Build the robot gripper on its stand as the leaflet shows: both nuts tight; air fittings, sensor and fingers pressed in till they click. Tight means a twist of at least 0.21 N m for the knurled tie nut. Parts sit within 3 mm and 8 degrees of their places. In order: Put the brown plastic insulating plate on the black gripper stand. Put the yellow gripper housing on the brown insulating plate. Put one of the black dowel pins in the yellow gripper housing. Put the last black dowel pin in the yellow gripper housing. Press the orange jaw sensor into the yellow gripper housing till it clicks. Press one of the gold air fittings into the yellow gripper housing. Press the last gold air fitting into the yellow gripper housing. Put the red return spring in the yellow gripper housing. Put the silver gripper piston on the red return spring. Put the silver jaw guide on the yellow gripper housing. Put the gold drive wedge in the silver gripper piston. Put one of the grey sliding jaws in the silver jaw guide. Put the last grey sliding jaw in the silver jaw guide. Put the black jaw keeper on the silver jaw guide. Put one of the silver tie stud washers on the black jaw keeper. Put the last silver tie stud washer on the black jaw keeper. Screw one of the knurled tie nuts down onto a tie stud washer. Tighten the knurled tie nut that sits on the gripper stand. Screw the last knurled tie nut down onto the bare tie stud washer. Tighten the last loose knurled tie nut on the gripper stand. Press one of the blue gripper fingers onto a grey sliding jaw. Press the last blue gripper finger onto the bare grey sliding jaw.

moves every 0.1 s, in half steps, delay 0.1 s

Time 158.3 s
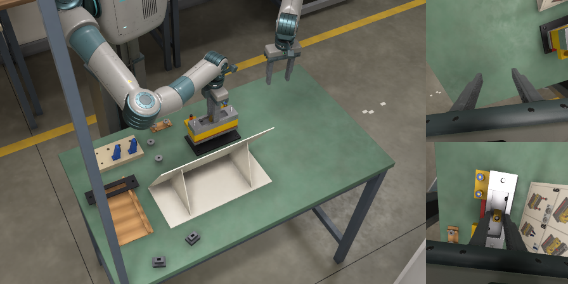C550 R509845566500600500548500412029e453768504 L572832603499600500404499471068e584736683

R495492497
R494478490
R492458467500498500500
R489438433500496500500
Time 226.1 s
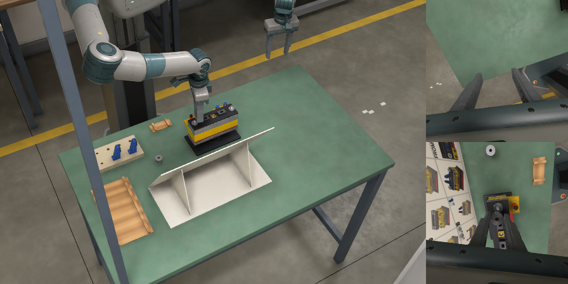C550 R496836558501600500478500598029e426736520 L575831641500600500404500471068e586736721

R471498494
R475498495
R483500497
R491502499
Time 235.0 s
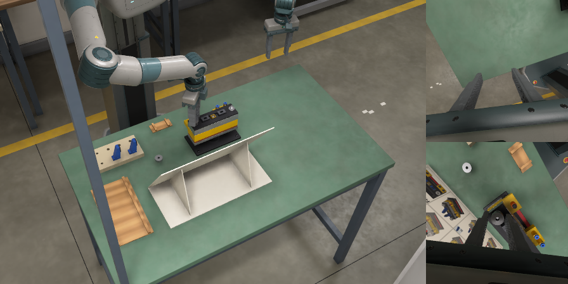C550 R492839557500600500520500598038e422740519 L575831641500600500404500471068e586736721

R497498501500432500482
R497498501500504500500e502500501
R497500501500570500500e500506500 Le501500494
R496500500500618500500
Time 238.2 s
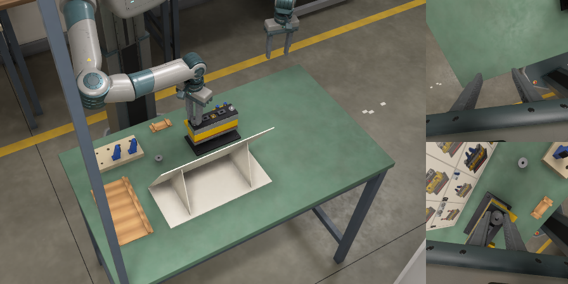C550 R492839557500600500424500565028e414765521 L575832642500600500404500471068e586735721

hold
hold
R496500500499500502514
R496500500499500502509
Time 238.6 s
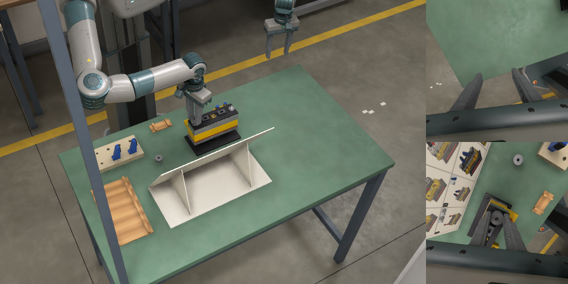C550 R492839557500600500428500569028e414765521 L575832642500600500404500471068e586735721

hold
hold
R497496501500494500500
R497498501500456500500
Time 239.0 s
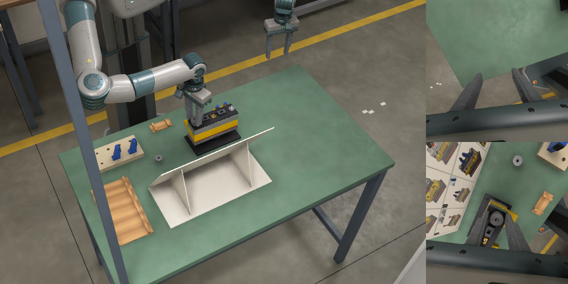C550 R492840557500600500428500570037e415765521 L575831641500600500404500471068e586735721

R497498501500412500500e506478494
R497498501502376501500
R497498501502360501500
R497498501501354498500
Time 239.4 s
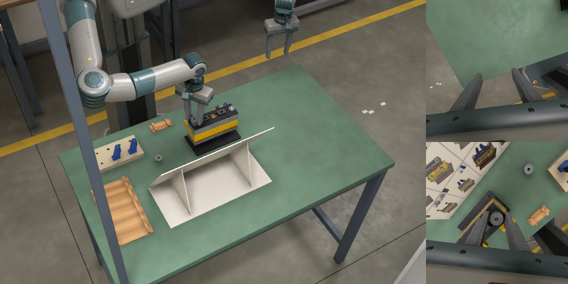C550 R492840557499600500407499537037e415763521 L575832642500600500404500471068e586736721

R496498500501352498500e506468494
R496498500501350498500
R496498500500350500500
R497498501500352500500
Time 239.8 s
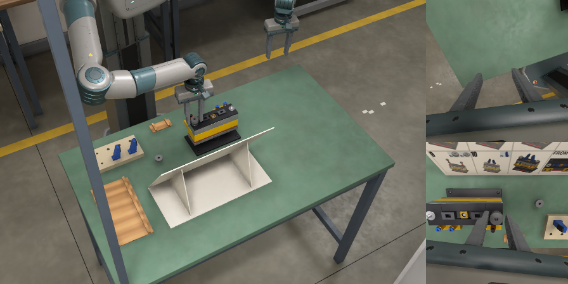C550 R492840557500600500410500456037e416758520 L575831642500600500404500471068e586735721

R497498501502352501500e511472497
R497498501502352501500
R497498501503352499500
R497498501501352498500
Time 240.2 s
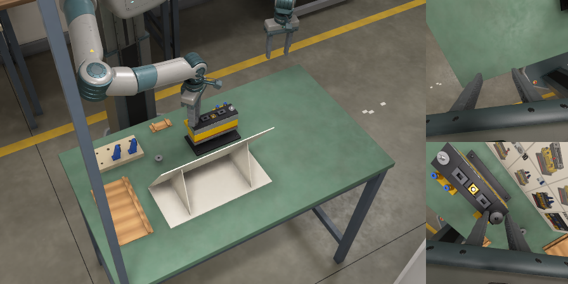C550 R492840557499600500474500403037e418753519 L575832642500600500404500471068e586736721

R497498501501352498500e508472498
R497498501500350500500
R497498501500350500500
R497498501500350500500
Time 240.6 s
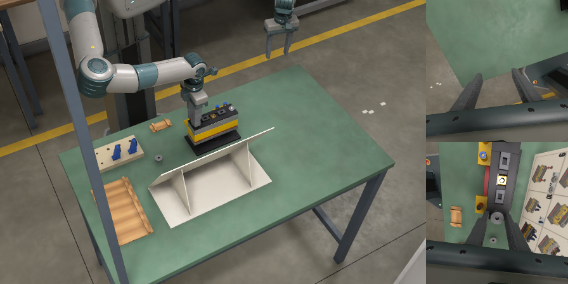C550 R492840557500600500546500411037e419749519 L575831642500600500404500471068e586736721

R497498501502352501500
R497498501502352501500e507480500
R496498500502352501500
R496498500500352500500
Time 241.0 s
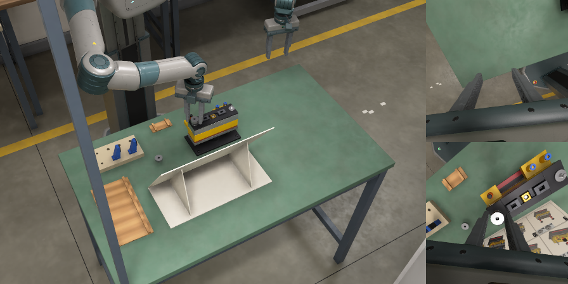C550 R492839557500600500597500476037e420746519 L575832642500600500404500471068e586735721

R497498501501352498500e511478502
R497498501501352498500
R497498501500350500500
R497498501500350500500
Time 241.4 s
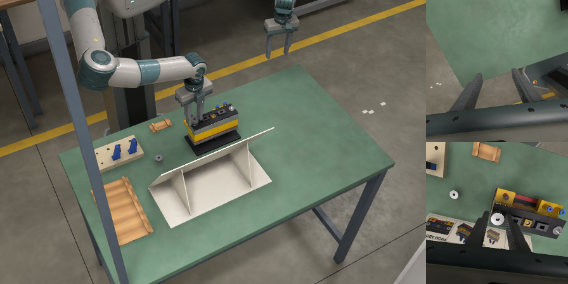C550 R492839557500600500576500565037e421742519 L575831642500600500404500471068e586735721

R497498501500350500500
R496500500500352500500e514480504
R497500501500382500500
R497498501500428500483
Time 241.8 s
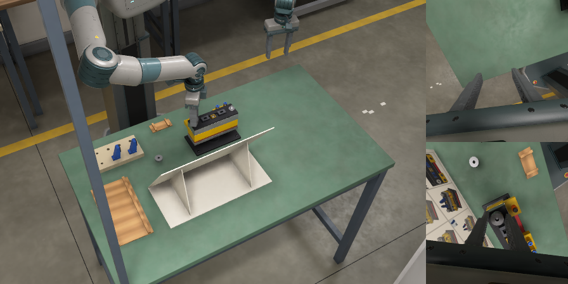C550 R492839557500600500511500599037e423739519 L575832642500600500404500471068e586735721

R497498501500496500500
R497498501500564500500
R497498501500612500500
R497498501500638500500
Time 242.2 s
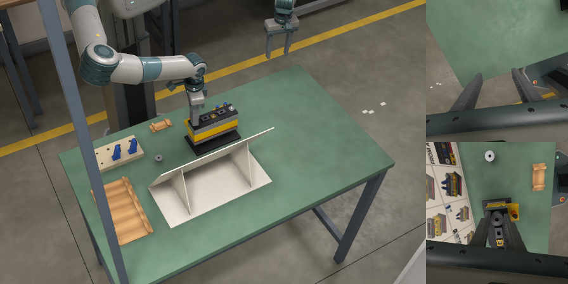C550 R492840557500600500483500599028e423738519 L575832642500600500404500471068e586736721

R498498499500646500500e496518500
R497498498500648500500
R497498498500648500500
R497498498500650500500
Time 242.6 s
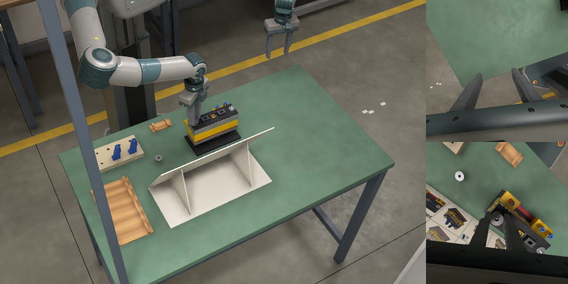C550 R492840557500600500550500586028e422741519 L575831642500600500404500471068e586736721

R497498498499650502500
R495498497499650502500e497516501
R495498497499650502500
R495498497497650501500
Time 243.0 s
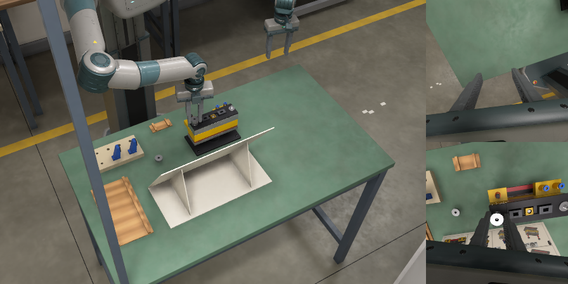C550 R492840557500600501600500509028e421745519 L575832642500600500404500471068e586736721

R495498497497648501500
R493498496499648502500
R493498496499648502500
R492498498499650502500e495522501
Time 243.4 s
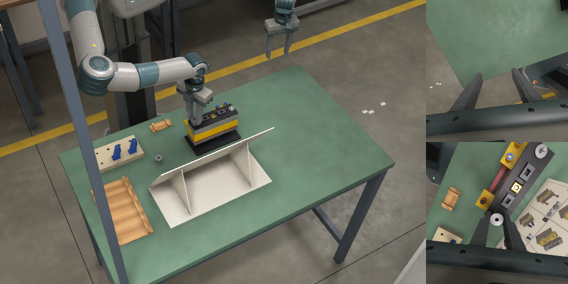C550 R492840557500600500573500431028e419748519 L575832642500600500404499471068e586735721

R492498498499650502500e496522502
R492498498499650502500e496520502
R491498499499650502500e498522503
R491498499499648502500
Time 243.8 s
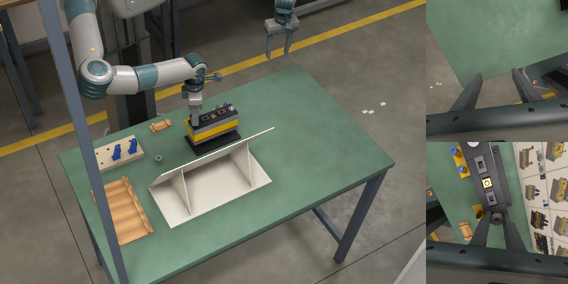C550 R492840557500600500496500400028e418752519 L575832641500600500404500471068e586735721

R491498499499648502500
R493498500499648502500
R492498502499650502500
R492498502502650501500e499526506
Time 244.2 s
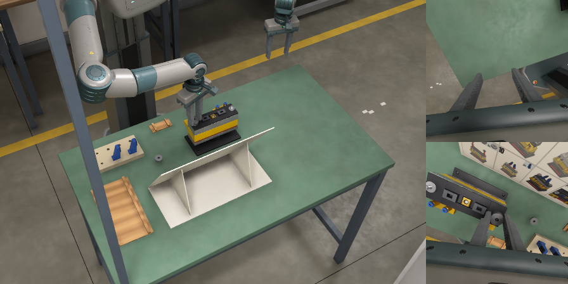C550 R492840557500600500423500437028e417757520 L575832641500600500404500471068e586735721

R492498502500650500500
R493498503500648500500
R495498501500648500500
R495498501500630500500
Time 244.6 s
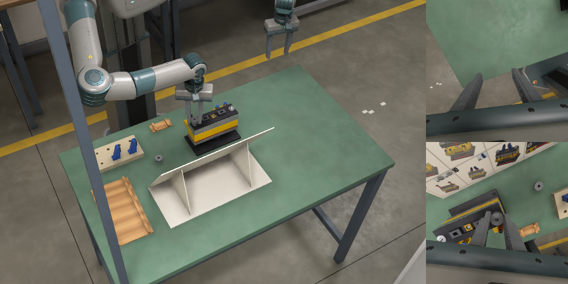C550 R492840556500600500400500506028e415761520 L575832641500600500404500471068e586735721

R495498501500588500500
hold
hold
hold
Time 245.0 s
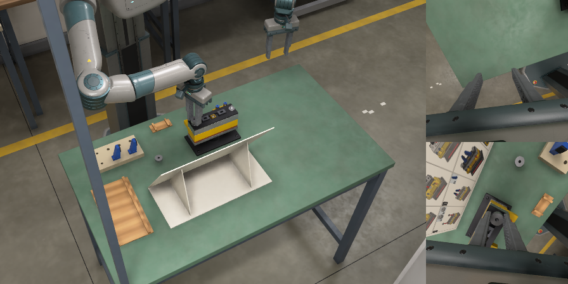C550 R492840557500600500427500568028e414766521 L575831642500600500404500471068e586735721

hold
R496498502500500500514
R496498502500500500509
hold
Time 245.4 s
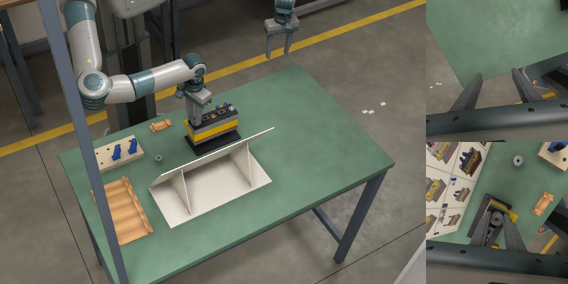C550 R492840557500600500428500569028e414766521 L575832642500600500404500471068e586735721

hold
R498498499500498500500
R498498499500462500500e507484497
R497498501502416501500
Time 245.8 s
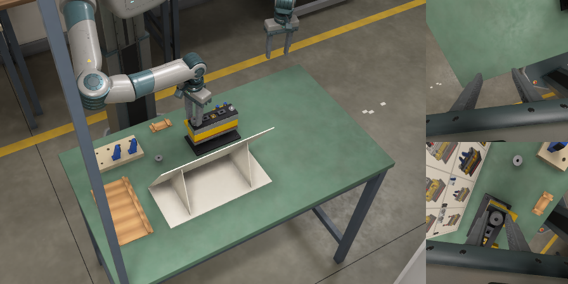C550 R491840557500600500428500569037e415766521 L575831642500600500404500471068e586735721

R497498501502378501500
R497498501500360500500
R498498499501354498500
R496498500501352498500e508470495
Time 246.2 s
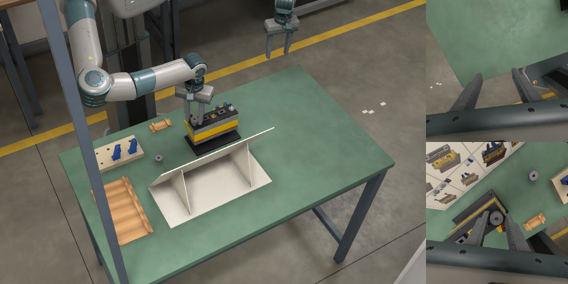C550 R492840557499600500402499519037e416762521 L575832642500600500404500471068e586735721

R496498500501352498500
R496498500501352498500
R497498501500352500500
R497498501500352500500e511472497
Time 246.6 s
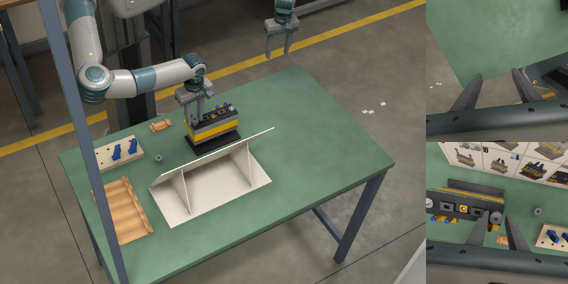C550 R491840557500600500420500439037e416757520 L575831642500600500404500471068e586735721

R497498501500352500500
R497498501502352501500
R497498501502350501500e508476498
R497498501502350501500
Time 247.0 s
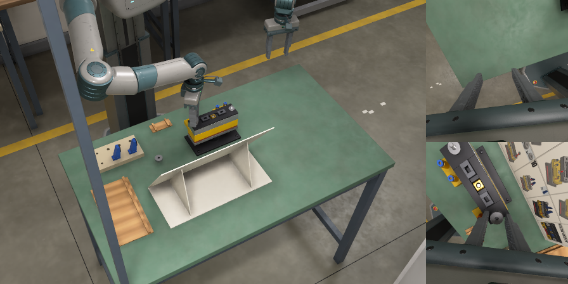C550 R492840557499600500493500400037e418753519 L575832642500600500404500471068e586735721

R497498501501350498500e510472499
R497498501501352498500
R497498501501352498500
R496498500500352500500
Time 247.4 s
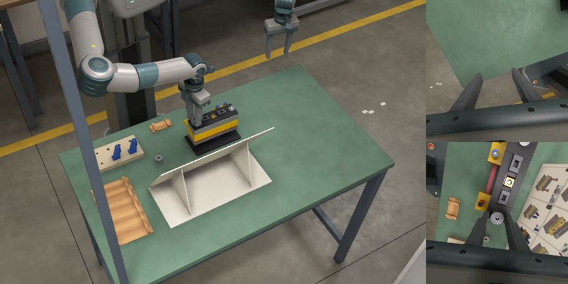C550 R492840557500600500570500429037e419748519 L575832641500600500404500471068e586735721

R497498501500352500500
R497498501500352500500e515476502
R497498501502352501500
R497498501502350501500
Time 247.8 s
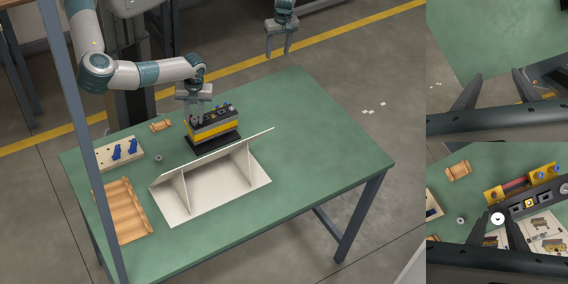C550 R492840557500600500600500505037e420745519 L575832642500600500404500471068e586735721

R496498500500350500500
R496498500500350500500
R497498501500352500500e512480503
R497498501500352500500
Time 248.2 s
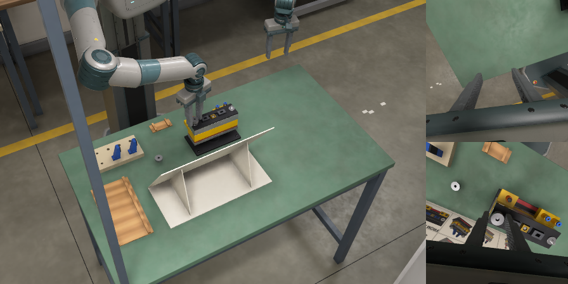C550 R491840557500600500561500579037e422741519 L575832642500600500404500471068e586736721

R497500501500352500500
R497498501500376500500
R497498501500422500500
R497498501500488500483
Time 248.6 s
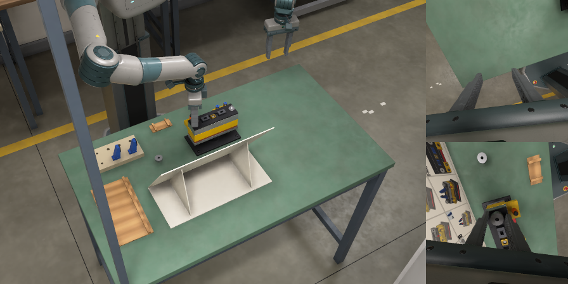C550 R492840557500600500493500600037e423738519 L575831642500600500404500471068e586735721

R497498501500558500500e500506500
R497500501500610500500
R497500501500636500500
R496500500500646500500e496516500
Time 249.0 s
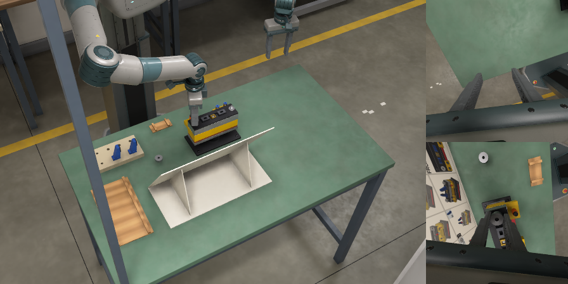C550 R492840557499600500499500600028e423739519 L575832642500600500404500471068e586736721

R497500498500648500500
R497500498500648500500
R497500498500648500500
R497500498500650500500
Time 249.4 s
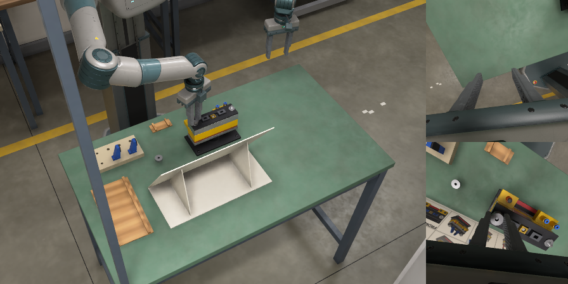C550 R492840557500600500573500568028e422742519 L575831642500600500404500471068e586735721

R495500497500650500500e493522500
R495500497499650502500
R495500497499650502500
R495500497499650502500
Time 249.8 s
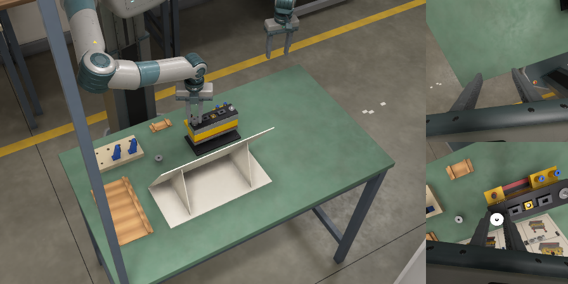C550 R492840557500600501600500501028e420745519 L575831642500600500404500471068e586735721

R495500497499648502500
R492500498499648502500e495524501
R492500498499648502500e499518502
R492500498499650502500
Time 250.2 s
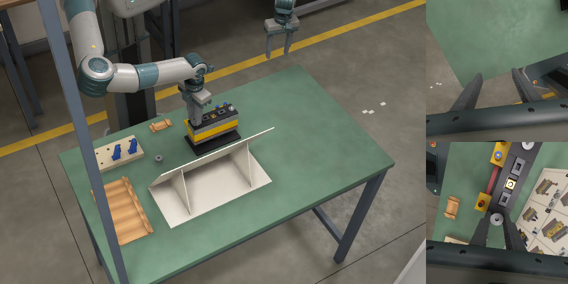C550 R492840557500600501566500425028e419750519 L575832642500600500404500471068e586735721

R492500498499650502500
R491500499499650502500
R491500499499648502500
R491500499499648502500e497526505
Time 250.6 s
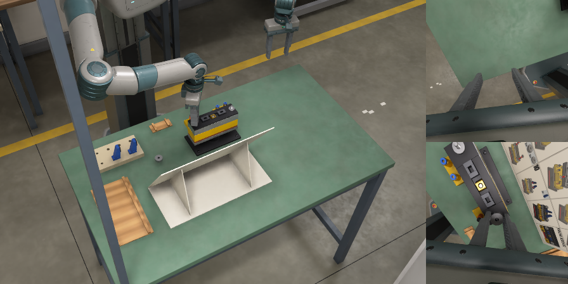C550 R492840557500600500477500403028e418753519 L575832642500600500404500471068e586736721

R493500500501648503500e497526505
R493500500501650503500
R493500500501650503500
R493500500499650502500
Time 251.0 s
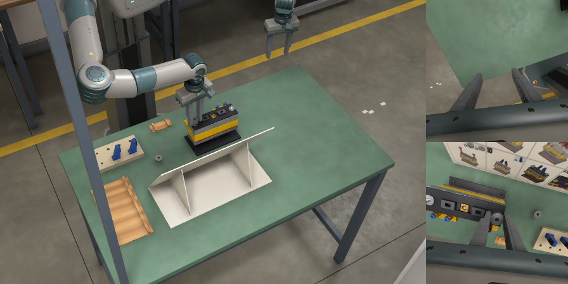C550 R492840557500600500412500453028e416758520 L575831641500600500404500471068e586735721

R495500501499648502500e497526505
R495500501499648502500
R495500501499634502500
R495500501500592500500
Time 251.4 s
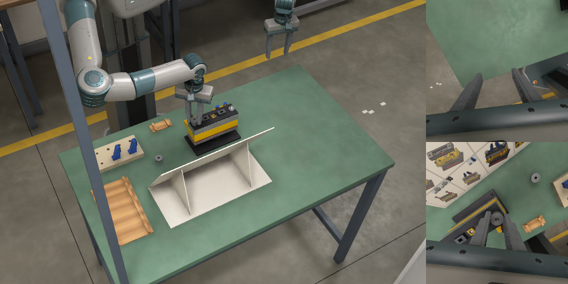C550 R492840557500600500406500535028e415762521 L575832641500600500404500471068e586735721

R495500501500548500500
hold
R495500501500506500500
hold
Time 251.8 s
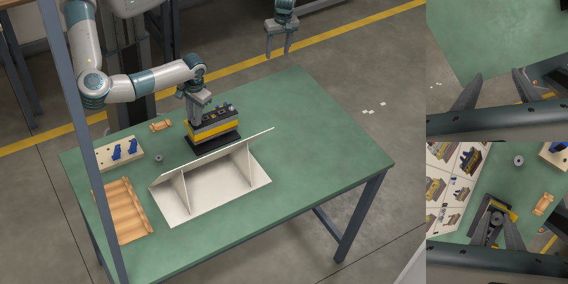C550 R492840557500600500427500569028e415765521 L575832642500600500404500471068e586735721

hold
R496500502500500500514
R496500502500498500509
R497498501
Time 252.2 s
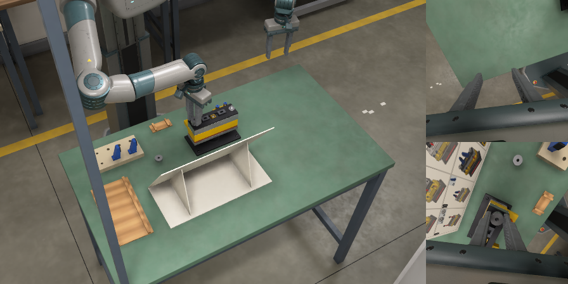C550 R492840557500600500428500570028e414765521 L575832642500600500404500471068e586735721

R498498499500466500500
R498498499500420500500
R497498501500380500500e510472494
R497498501500360500500
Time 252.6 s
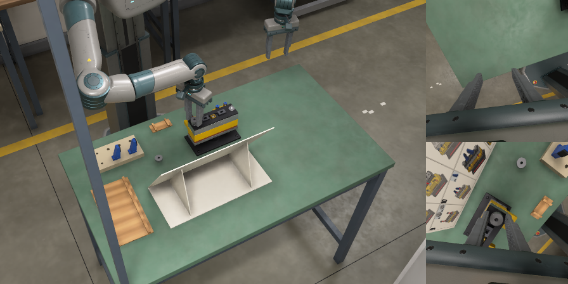C550 R491840557500600500418500557037e415764521 L575831641500600500404500471068e586735721

R497496501500354500500
R497498501502352501500
R497498501502352501500e508472495
R497498501503352499500
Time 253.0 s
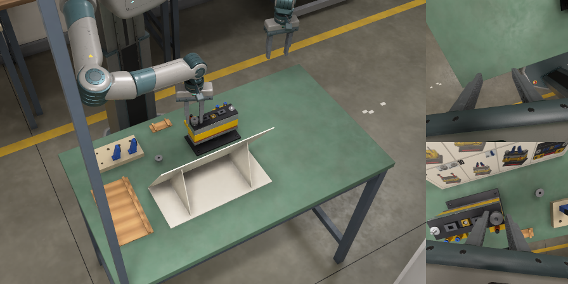C550 R491840557499600500402499479037e416760520 L575832642500600500404500471068e586736721

R496498500501352498500e508466495
R497498501501352498500
R496498500501352498500
R497498501500352500500
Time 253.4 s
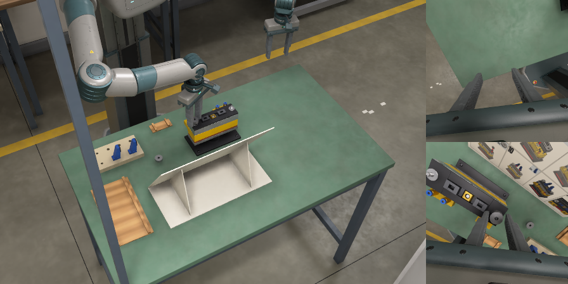C550 R491840557500600500451500413037e417754519 L575831642500600500404500471068e586735721

R497498501500350500500
R497498501500350500500
R497498501502350501500e508474498
R497498501502352501500
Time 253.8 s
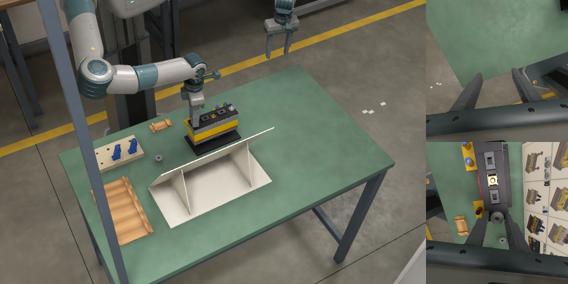C550 R492840557500600500522500403037e419751519 L575832642500600500404500471068e586735721

R498498499503352499500
R497500501500352500500e512474500
R498498499501352498500
R497498501500352500500
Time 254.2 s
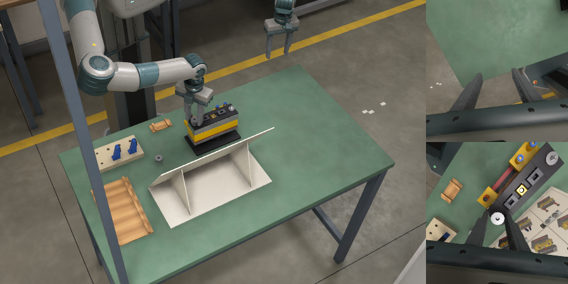C550 R492840557500600500593500462037e420747519 L575832642500600500404500471068e586735721

R497498501500352500500
R496498500500350500500
R496498500502350501500e511480502
R496498500502352501500
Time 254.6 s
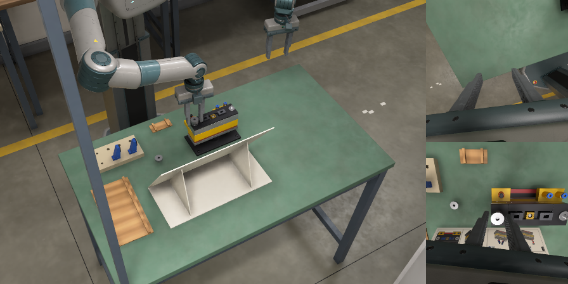C550 R492840557500600500590500544037e421743519 L575832642500600500404500471068e586736721

R497498501500352500500
R497498501500352500500
R496498502500350500500e514478504
R497498501500372500500
